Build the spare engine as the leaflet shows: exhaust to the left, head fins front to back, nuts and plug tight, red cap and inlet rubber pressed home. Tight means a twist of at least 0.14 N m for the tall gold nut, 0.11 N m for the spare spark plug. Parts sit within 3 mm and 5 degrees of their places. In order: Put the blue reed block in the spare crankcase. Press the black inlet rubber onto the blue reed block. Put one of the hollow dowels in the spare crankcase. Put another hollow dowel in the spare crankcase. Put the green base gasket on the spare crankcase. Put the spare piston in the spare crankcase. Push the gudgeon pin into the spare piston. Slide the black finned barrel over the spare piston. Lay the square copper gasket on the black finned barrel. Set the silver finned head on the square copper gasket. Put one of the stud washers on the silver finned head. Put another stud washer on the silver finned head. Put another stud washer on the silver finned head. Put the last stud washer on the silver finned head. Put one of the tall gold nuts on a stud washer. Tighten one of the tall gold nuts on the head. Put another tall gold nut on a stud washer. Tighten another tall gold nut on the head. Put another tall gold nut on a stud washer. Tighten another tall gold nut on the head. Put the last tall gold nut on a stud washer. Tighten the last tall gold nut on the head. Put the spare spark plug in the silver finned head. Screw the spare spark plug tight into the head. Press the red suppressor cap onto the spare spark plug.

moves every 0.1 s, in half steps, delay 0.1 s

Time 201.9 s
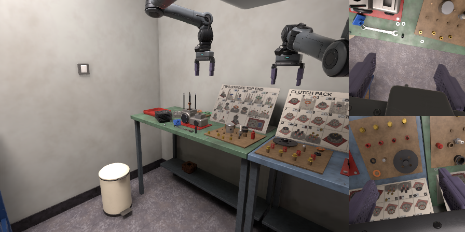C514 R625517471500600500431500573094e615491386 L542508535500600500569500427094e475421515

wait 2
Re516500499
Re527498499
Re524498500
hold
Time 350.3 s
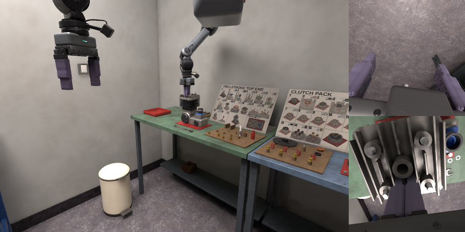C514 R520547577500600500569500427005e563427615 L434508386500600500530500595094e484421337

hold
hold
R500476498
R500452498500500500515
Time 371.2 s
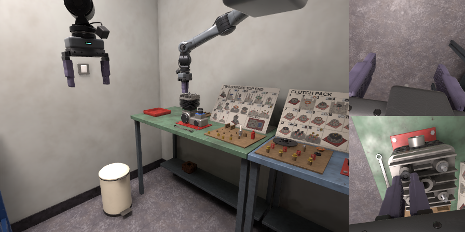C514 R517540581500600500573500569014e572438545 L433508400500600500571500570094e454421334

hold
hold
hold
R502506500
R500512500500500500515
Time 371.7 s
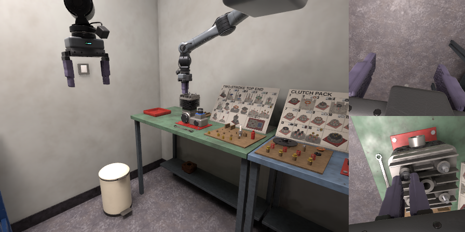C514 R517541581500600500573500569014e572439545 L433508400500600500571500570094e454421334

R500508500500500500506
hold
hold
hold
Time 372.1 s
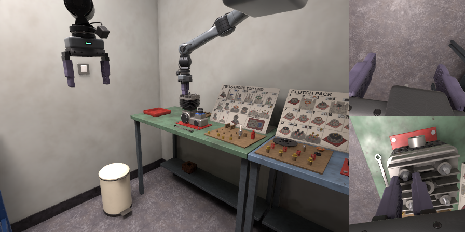C514 R517542581500600500573500569025e571440544 L433508400500600500571500570094e454421334

hold
hold
hold
R500484500
R501468494500506500500
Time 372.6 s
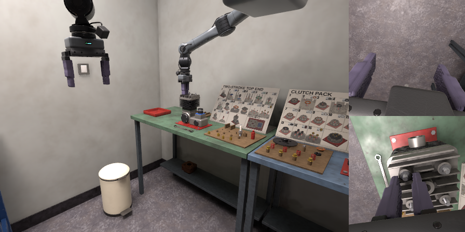C514 R517541581500600500573500569020e572439545 L433508400500600500571500570094e454421334

R513470470500536500500
R524482441500568500500
R533494427500584500500
R529502426500586502500
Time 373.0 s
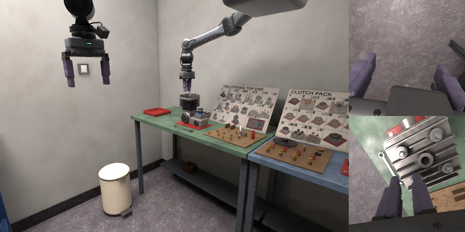C514 R522536570500600501595500531020e586440550 L433508400500600500571500570094e454421333

R529516426498586502500
R529534428498586500500
R525562439498574500500
R519586451500558500500
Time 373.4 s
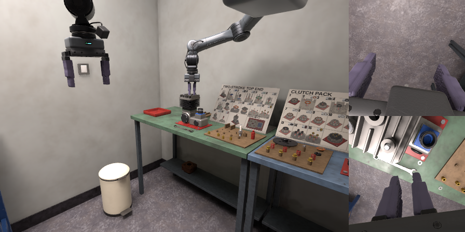C514 R528544555500600500595500469020e596449548 L433508400500600500571500570094e454421333

R515600460500546500500
R512604466500540500500e493546470
R513604470500536500500
R513602470500536500500
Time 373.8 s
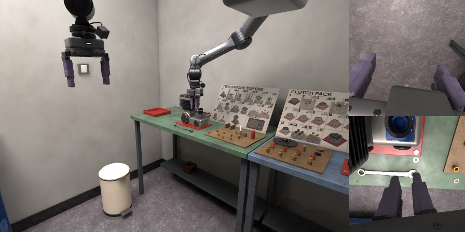C514 R531567547500600500580500440020e594460541 L433508400500600500571500570094e454421334

R513600470500536502500
R511590471500532502500
R507556483500520500500
R501520494
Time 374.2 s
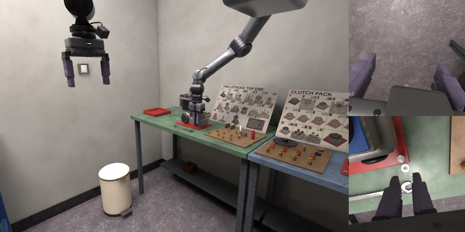C514 R533585541500600499564499424020e591470532 L433508399500600500571500570094e454421334

R500504502
hold
R500500500
hold
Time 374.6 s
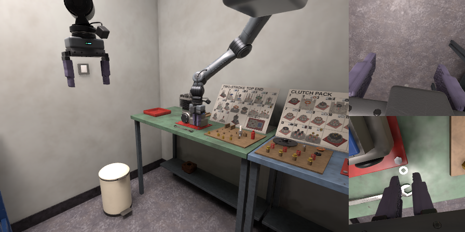C514 R533586541500600500564500423020e591470532 L433508400500600500571500570094e454421334

hold
hold
R492526499
R486550500
R489546496
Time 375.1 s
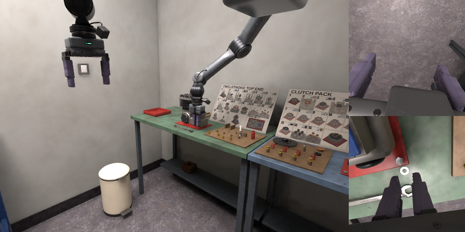C514 R532590541500600500564500423020e586472528 L433508400500600500571500570094e454421334

R496528501502500500500
R502514502
hold
hold
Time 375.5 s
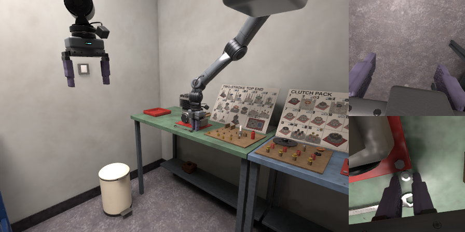C514 R531595541500600500564500423020e582473525 L433508400500600500571500570094e454421334

R500500500500500500495
hold
R500500500
R500500500500500500505
hold
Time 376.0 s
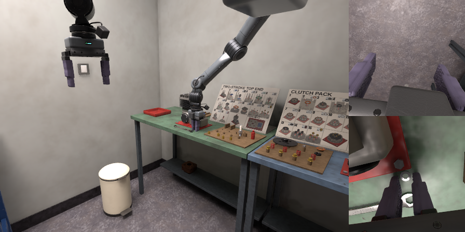C514 R531595541500600500564500423015e582473525 L433508400500600500571500570094e454421333

hold
hold
hold
R500502500500500500485
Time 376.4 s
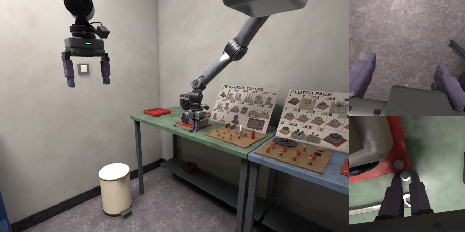C514 R531596541500600500564500423015e582473525 L433508400500600500571500570094e454421333

hold
hold
hold
R500482500
R500458502
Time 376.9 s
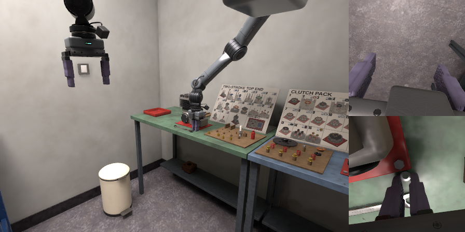C514 R531595541500600500564500423014e584473526 L432508400500600500571500570094e454421333

R502424511
R501398516
R500386520
R500386520498498500500e534452547
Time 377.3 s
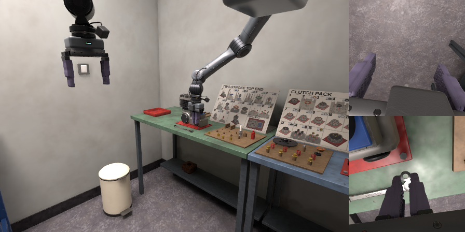C514 R532577543500600501564501423014e595466537 L433508400500600500571500570094e454421333

R501390529
R501392539
R502396547498498498500
R504404560500496498500e506442536
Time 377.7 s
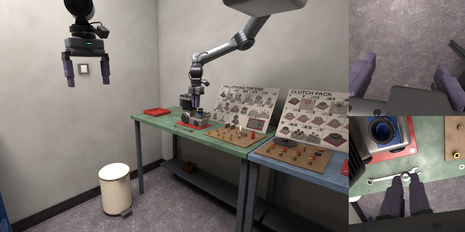C514 R532552550500600500565501424014e600455545 L433508400500600500571500570094e454421333

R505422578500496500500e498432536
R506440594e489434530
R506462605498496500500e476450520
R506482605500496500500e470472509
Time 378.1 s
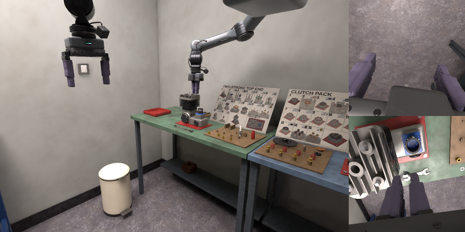C514 R533536569500600500567500426014e598441552 L433508400500600500571500570094e454421334

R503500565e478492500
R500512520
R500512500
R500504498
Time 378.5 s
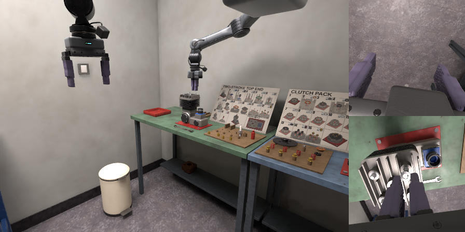C514 R534537580500600500568500427014e595441552 L433508400500600500571500570094e454421333

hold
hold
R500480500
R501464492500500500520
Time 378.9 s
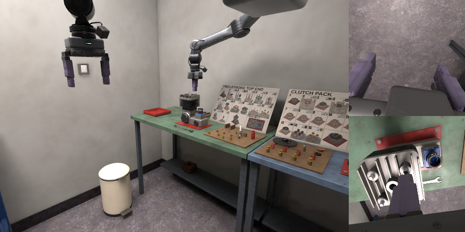C514 R534536580500600500568500427000e596440552 L433508400500600500571500570094e454421334

R506488454
R514526409
R517550391498502498500
R516558395
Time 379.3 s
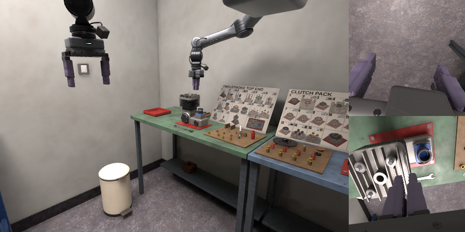C514 R536536567500600500568500427020e603444551 L433508400500600500571500570094e454421334

R513566403500502500500
R514574407500502502500
R514578411500502502500
R513578413500502500500
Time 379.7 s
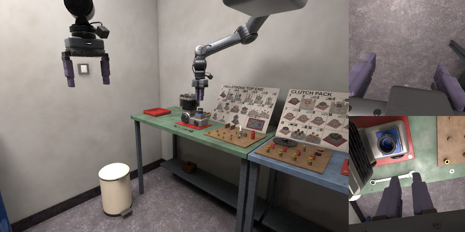C514 R539552546500600500567500426020e606453547 L433508400500600500571500570094e454421334

R514578411500502500500
R514578411
R513578413500502500500
R513576413e488542465
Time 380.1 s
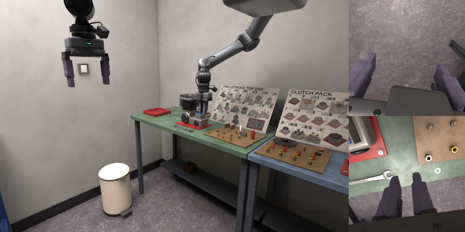C514 R542570526500600500566500425020e605464539 L433508400500600500571500570094e454421334

R513574413500502502500
R511568423
R509542451
R501514482
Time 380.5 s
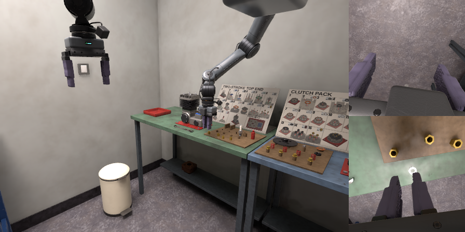C514 R545585508500600500565500424020e603472531 L433508400500600500571500570094e454421334

hold
hold
hold
R501528506
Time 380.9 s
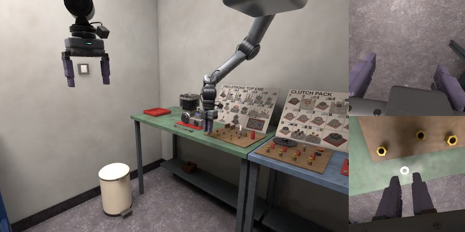C514 R545586507500600500565500424020e603472531 L433508400500600500571500570094e454421334

R502552511
R501546504
R500528502500502500500
R500512500
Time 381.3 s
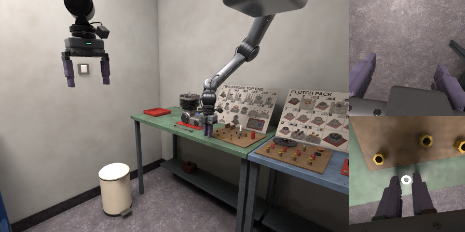C514 R545595508500600500565500424020e600476527 L433508400500600500571500570094e454421334

R500504500500500500500
R500500500
R500500500500500500495
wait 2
R500498500500500500505
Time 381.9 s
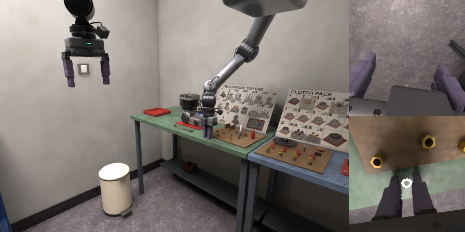C514 R545596508500600500564500423020e599476527 L433508400500600500571500570094e454421334

hold
R500500500
R500502500
hold
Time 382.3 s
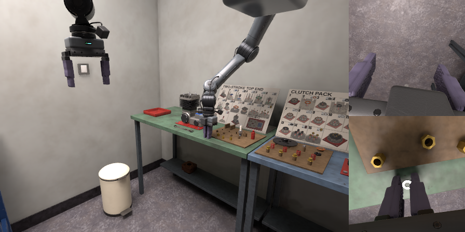C514 R545596508500600500564500423015e600476527 L433508400500600500571500570094e454421334

R500502500
R500502500500500500485
hold
hold
hold
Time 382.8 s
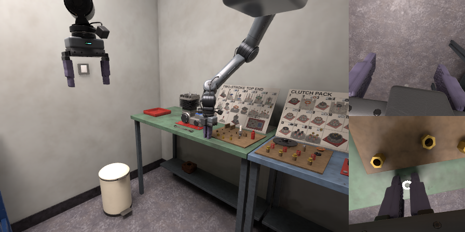C514 R545596508500600500564500423014e599476527 L433508400500600500571500570094e454421334

hold
hold
R500482500
R497460506
R490438535
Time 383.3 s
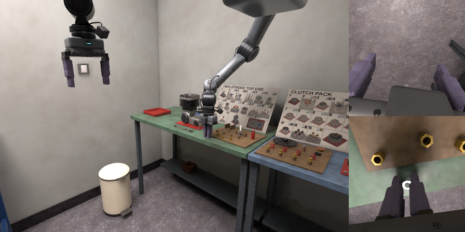C514 R545591509500600500564500423014e601474529 L433508400500600500571500570094e454421333

R481424564500498500500e504458545
R476416577
R476416577498498498500
R479418573498498498500
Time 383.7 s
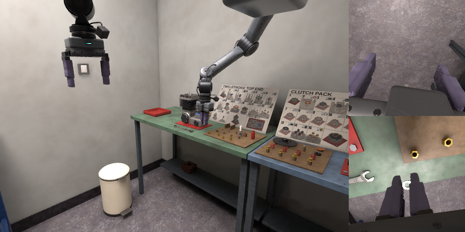C514 R540573524500600500565500424014e602465539 L433508400500600500571500570094e454421333

R477418573500498500500
R477418575
R477418575500498500500
R477416575
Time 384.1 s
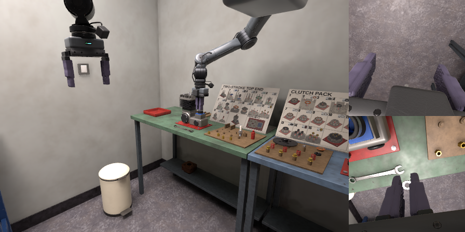C514 R535555541499600500566500425014e602455546 L433508400500600500571500570094e454421333

R476418577500498498500
R474428581
R471438586500498500500e466448520
R471458596500496500500e453448516
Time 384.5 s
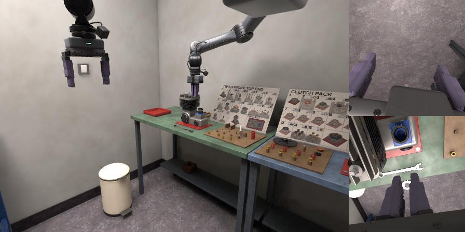C514 R529538559500600500568500426014e597445550 L433508400500600500571500570094e454421333

R471476598e446464505
R481496562
R495510519
R500512500
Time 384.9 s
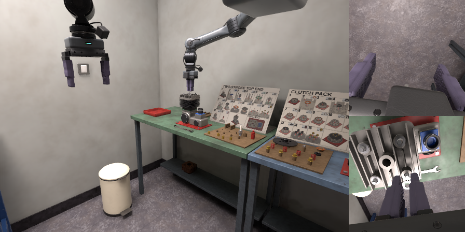C514 R525536573500600500568500427014e589440551 L433508400500600500571500570094e454421334

hold
hold
hold
hold
hold
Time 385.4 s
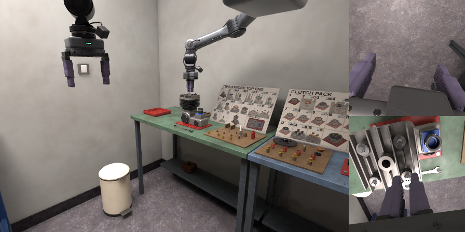C514 R525537572500600500568500427014e589441550 L433508400500600500571500570094e454421334

R500508500
R502516498500498500500
R500514498
R500510500
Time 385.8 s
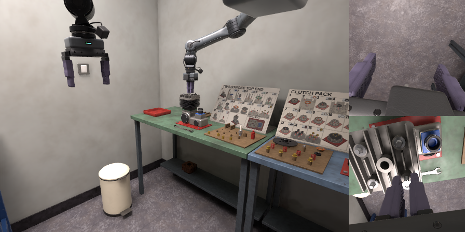C514 R525539572500600500569500428014e588442550 L433508400500600500571500570094e454421334

R500508500
R502506500
R502506500
hold
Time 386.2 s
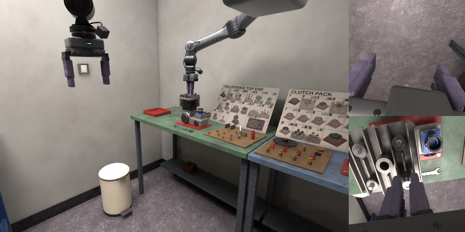C514 R525540572500600500569500428014e588442550 L433508400500600500571500570094e454421334

hold
R502496500
R502486500
R500486500
R498492500
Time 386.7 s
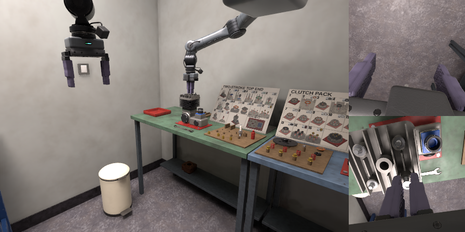C514 R525538572500600500569500428014e589441550 L433508400500600500571500570094e454421334

hold
hold
hold
R502506502
R502512502
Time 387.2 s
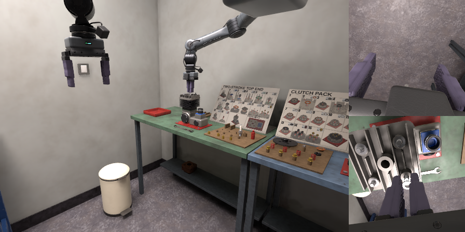C514 R525538572500600500569500428014e589441550 L433508400500600500571500570094e454421334

R502512500
R500508500
R500506500
R500506500
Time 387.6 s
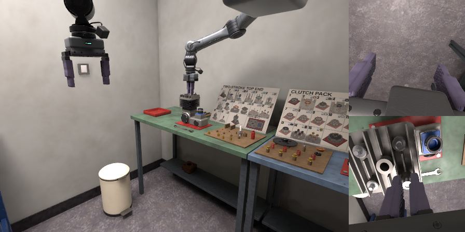C514 R525540573500600500569500428014e588442550 L433508400500600500571500570094e454421334

hold
hold
R502496500
R502486500
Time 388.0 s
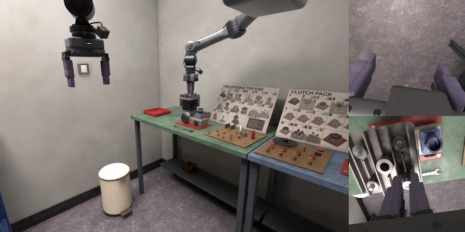C514 R525540573500600500569500428014e589442550 L433508400500600500571500570094e454421334

R500486500
hold
R498498500
hold
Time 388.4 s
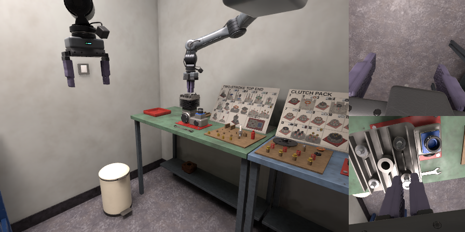C514 R526538572500600500569500428014e589441550 L433508400500600500571500570094e454421333

hold
hold
R500506498
R498510498
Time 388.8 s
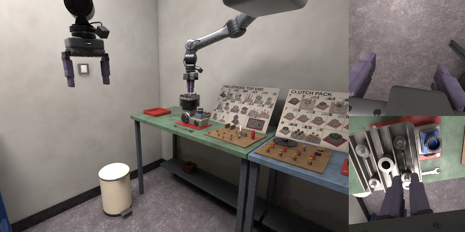C514 R525538573500600500569500428014e589441550 L433508400500600500571500570094e454421334

R498512498
R500508500
R502508500
R502506500
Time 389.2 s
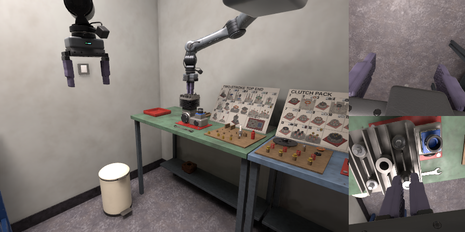C514 R525540572500600500569500428014e588442550 L433508400500600500571500570094e454421334

R502506500
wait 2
R502496500
R502486500
R500486502
R498492500
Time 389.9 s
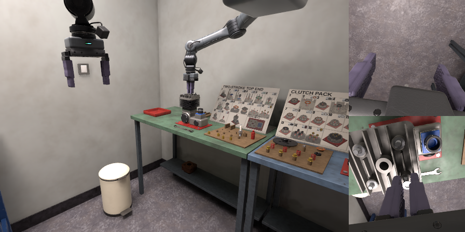C514 R525538572500600500569500428014e589441550 L433508400500600500571500570094e454421334

R498498498
hold
hold
R502506502
R504510503
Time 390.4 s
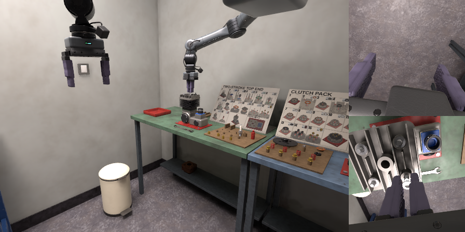C514 R525538572500600500569500428014e589441550 L433508400500600500571500570094e454421334

R502510502
R500508502
R500508500
R502508500
